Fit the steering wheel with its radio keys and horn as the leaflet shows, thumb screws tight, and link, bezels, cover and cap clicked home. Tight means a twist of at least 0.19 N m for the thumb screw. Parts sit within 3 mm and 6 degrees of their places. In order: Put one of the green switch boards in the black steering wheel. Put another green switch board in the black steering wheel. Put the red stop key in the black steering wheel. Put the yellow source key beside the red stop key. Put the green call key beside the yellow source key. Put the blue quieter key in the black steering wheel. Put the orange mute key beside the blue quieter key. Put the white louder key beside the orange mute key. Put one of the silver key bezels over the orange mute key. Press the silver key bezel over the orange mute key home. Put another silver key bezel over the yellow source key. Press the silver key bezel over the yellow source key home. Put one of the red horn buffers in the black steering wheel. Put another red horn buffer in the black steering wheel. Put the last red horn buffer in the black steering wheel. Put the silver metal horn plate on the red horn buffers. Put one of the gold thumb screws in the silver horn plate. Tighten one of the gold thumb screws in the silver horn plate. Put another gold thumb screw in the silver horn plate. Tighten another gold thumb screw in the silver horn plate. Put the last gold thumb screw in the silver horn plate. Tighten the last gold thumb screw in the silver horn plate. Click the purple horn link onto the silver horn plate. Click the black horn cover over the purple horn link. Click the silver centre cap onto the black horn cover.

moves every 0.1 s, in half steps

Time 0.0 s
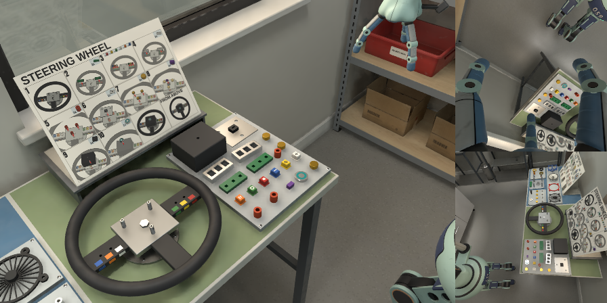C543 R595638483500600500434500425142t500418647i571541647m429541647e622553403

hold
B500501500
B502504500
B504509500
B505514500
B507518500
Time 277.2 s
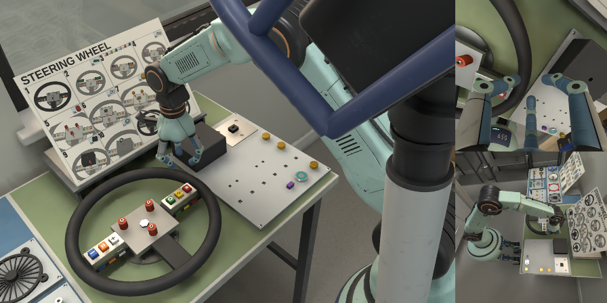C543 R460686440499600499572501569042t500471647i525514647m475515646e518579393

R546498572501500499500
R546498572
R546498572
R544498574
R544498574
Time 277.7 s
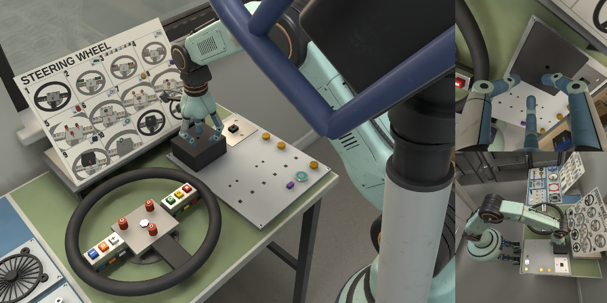C543 R473685462500600499572501569042t500471647i525514647m475515646e522582402

R543498572
R547500574
R548500575
R547500574
R544502571
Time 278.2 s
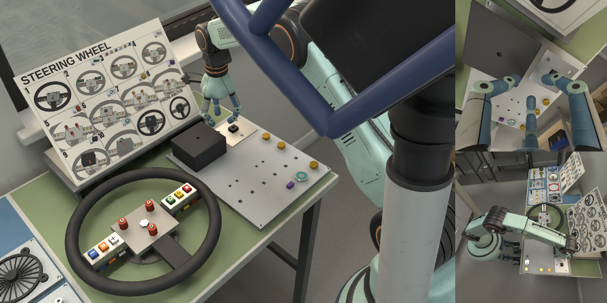C543 R486685482500600499572501569042t500471647i525514647m475515646e527589412

R537516561
R532534549
R521550535
R513556523
R507552513
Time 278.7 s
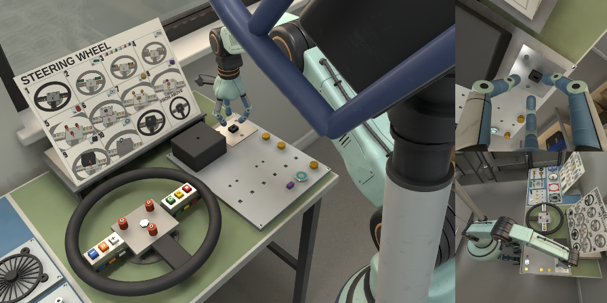C543 R492696492500600499572501569042t500471647i525514647m475515646e529599421

R505540509
R505528506
R504516504
R500506503
hold
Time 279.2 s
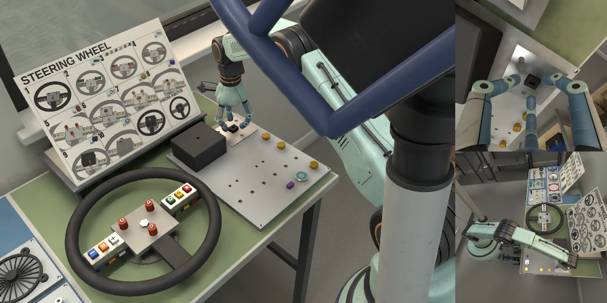C543 R493701494500600500572500569042t500471647i525514647m475515646e528603423

hold
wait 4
R500504500
R501508501
R501512501
R500512500
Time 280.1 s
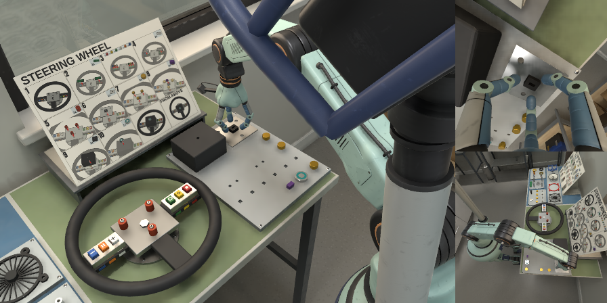C543 R493703494500600500572500569042t500471647i525514647m475515646e528604423

R501512499
R501510499
R500508500
hold
R500502500
